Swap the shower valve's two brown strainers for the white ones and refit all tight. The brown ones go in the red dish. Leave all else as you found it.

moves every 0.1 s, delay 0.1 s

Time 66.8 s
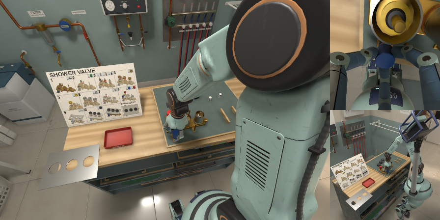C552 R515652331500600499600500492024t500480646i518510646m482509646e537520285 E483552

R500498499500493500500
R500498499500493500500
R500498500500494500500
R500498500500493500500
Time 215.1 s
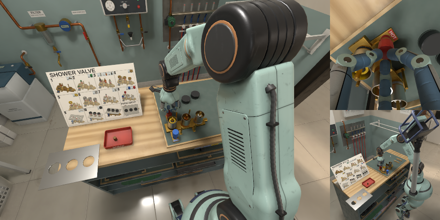C552 R507645361500600500583500556009t500487646i511506647m489507647e533528299 E483552

R500500500500557499500
R500500500500555499500
R500500500500554500500
R500500500501555500500
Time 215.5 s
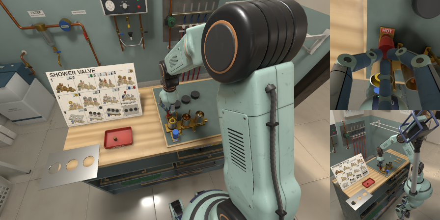C552 R507645361500600499597500476009t500487646i511506647m489507647e533528299 E483552

R500500500501557499500
R500504499500543499500
R500512499500521500500
R500513500500492500500
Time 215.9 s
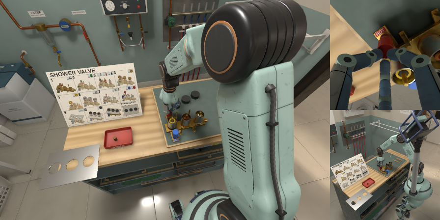C552 R507647361500600500558500419009t500487646i511506647m489506647e532529300 E483552

R500507500500466500500
R500506500499450500500t500500501
R500506500499443500500
R500506500499442500500i502500501
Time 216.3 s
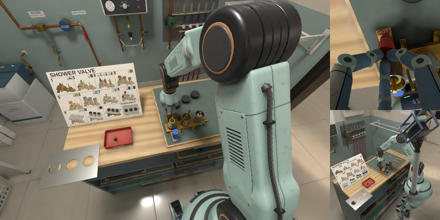C552 R507647361500600500595500468008t500489646i509507646m489506646e532529300 E483552

R500506500500443501500
R500506500500443501500t500498501i503499501
R500506501499444500500
R499506501499444500500t500497501
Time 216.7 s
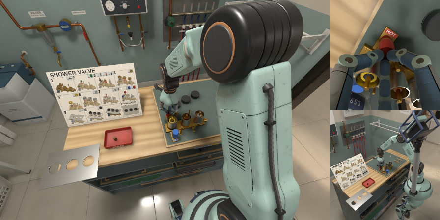C552 R507647361500600500591500540008t500489646i509507646m489506646e532529300 E483552

R499506501500444501500i504499502m501501501
R499506500500443501500t500497502
R498506500500443500500t500497502
R498506500499442500500i505500502
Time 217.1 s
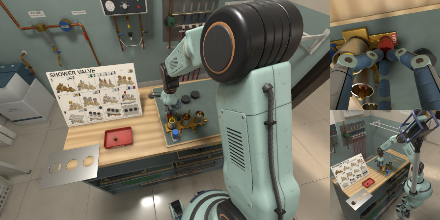C552 R508647362500600500532500595008t500489646i509506646m488505646e532529300 E483552

R498507500499444501500t500496502
R498507500499443501500m502503501
R498507500499443501500m503504501
R498507499499442500500
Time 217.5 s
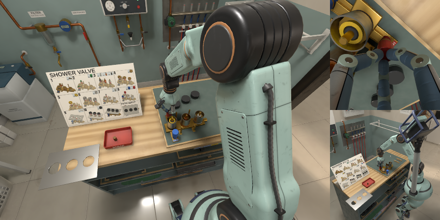C552 R508647362500600500452500588008t500488647i510505646m488504646e532529300 E483552

R498507499499443500500
R498507499499444501500t500496501i505501501m502505501
R499507499499443501500
R499507500499442501500i505502502
